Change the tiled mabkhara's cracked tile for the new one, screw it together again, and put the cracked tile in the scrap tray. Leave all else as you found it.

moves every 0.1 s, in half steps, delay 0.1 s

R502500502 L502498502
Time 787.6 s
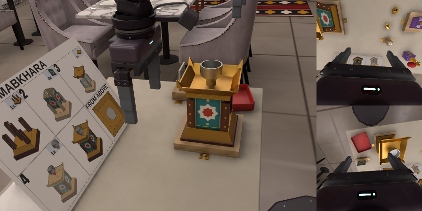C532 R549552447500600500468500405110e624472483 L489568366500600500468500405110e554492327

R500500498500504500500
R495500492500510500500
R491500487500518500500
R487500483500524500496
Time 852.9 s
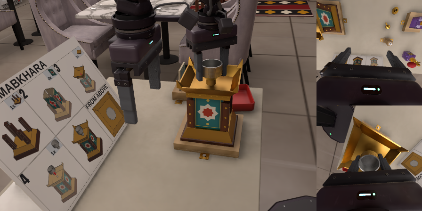C532 R528585421501600499406501465053e576499478 L489568366500600500468500405110e554492327

R502498500500422502500
R502498500500422502500
R502498500500422502500
R502498500500430502500
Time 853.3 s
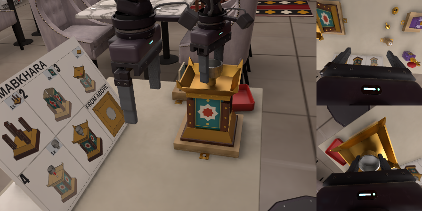C532 R528585421501600500443501418053e579494475 L489568366500600500468500405110e554492327

R502498502498458502500
hold
hold
hold
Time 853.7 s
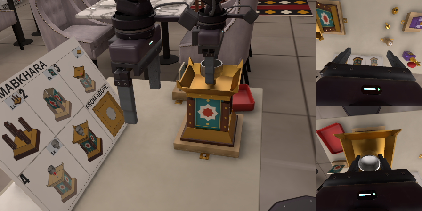C532 R528585421501600500473500404053e582491473 L489568366500600500468500405110e554492327

R502498502500500500500
hold
hold
hold
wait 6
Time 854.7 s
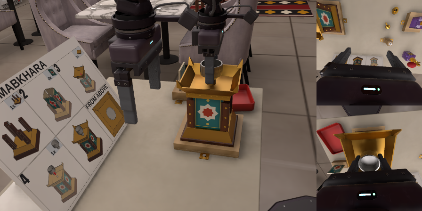C532 R528585421501600500473500404053e582491472 L489568366500600500468500405110e554492327

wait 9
R502498502500500500515
hold
hold
hold
hold
hold
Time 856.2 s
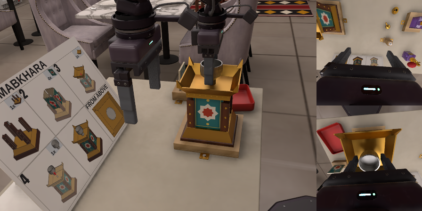C532 R528585421501600500473501404068e582491472 L489568366500600500468500405110e554492327

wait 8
R504500502500512500500
R504500500500536500500
R502498500500554500500
R502498502500560500500
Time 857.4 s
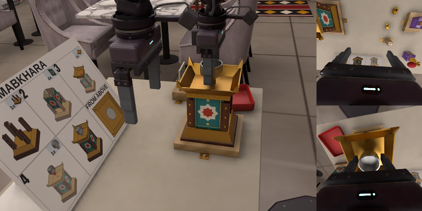C532 R528585421501600500456501410068e581493473 L489568366500600500468500405110e554492327

R502498502498560500500
R504498502498560500500
R504498502500560500500
R502498500500560500500
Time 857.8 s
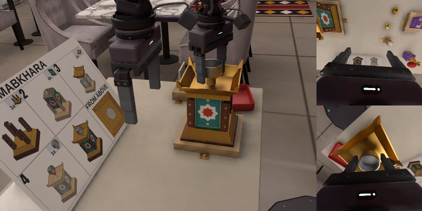C532 R528585421501600499420500439068e578496476 L489568366500600500468500405110e554492327

R502500500500560500500
R502500502500560500500
R502498502500560500500
R502498500500560500500
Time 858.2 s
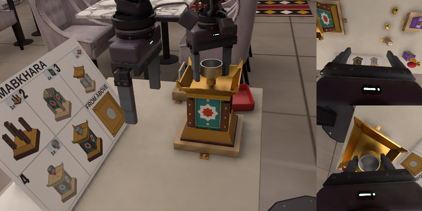C532 R528585421501600499403501476068e576498478 L489568366500600500468500405110e554492327

R502500500500560500500
R504500502500560500500
R504498502498560500500
R502498502498560500500
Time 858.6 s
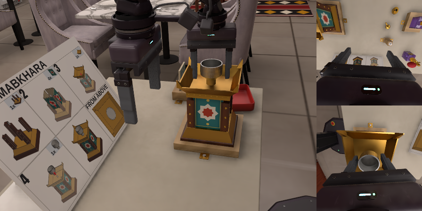C532 R528585421501600498402501522068e574502480 L489568366500600500468500405110e554492327

R502498502500560500500
R502500500500560500500
R502500500500560500500
R504500502500560498500
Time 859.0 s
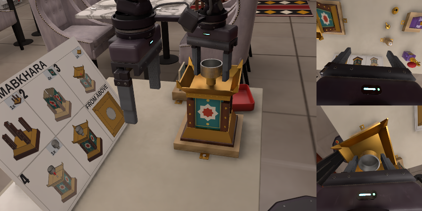C532 R528585421500600498426501568068e572506482 L489568366500600500468500405110e554492327

R504498502500560500500
R502498500500560500500
R502498502500560500500
R502498502500560500500
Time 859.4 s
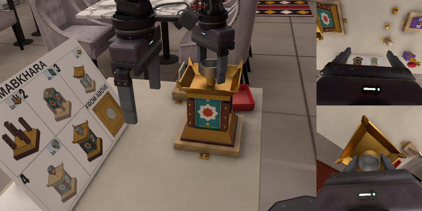C532 R528585421499600498460502591068e571508482 L489568366500600500468500405110e554492327

R504500502500560500500
R502500500498560500500
R502500500500560500500
R504498502500548500500
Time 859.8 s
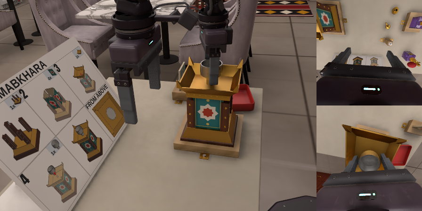C532 R528585421499600498505502600068e570511483 L489568366500600500468500405110e554492327

R504498502500524500500
hold
hold
hold
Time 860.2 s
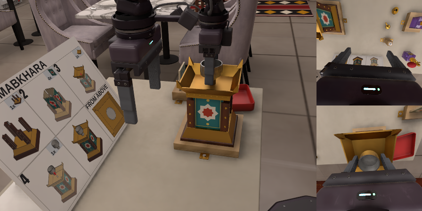C532 R528585421498600498527502596068e570511483 L489568366500600500468500405110e554492327

hold
hold
hold
R504498502500500500493
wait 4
R502498500500500500493
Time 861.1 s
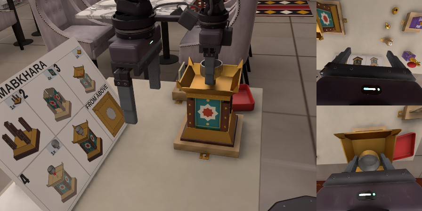C532 R528585421499600498527502596061e570511483 L489568366500600500468500405110e554492327

hold
R502500502500500500493
hold
R502500502498500502493
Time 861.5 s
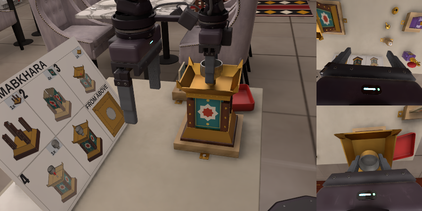C532 R528585421499600499527502596053e570511483 L489568366500600500468500405110e554492327

hold
R502500502500500500500
hold
hold
hold
